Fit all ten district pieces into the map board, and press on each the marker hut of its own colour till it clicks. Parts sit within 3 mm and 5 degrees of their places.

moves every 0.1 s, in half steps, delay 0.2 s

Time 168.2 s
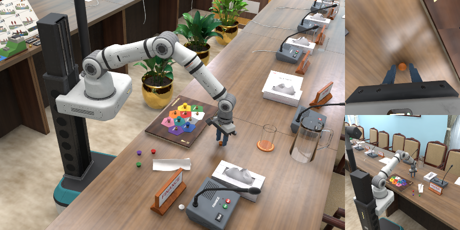C537 R568776566500600500446500584036e498662593

R500502500
R500500500500500500464
hold
hold
R498500499
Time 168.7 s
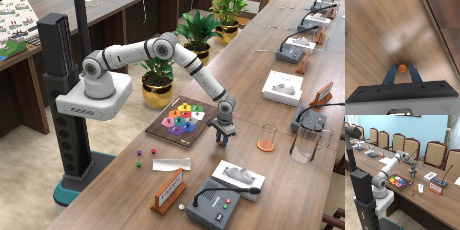C537 R568776566500600500446500584031e499662592

hold
hold
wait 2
R500482500
R499462502
R492438510
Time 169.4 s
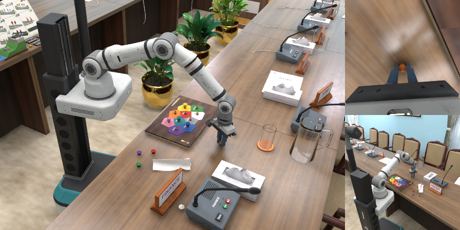C537 R568776566500600500446500584021e498661592

R478428521
R455432544
R431450566
R417472584
R411490588
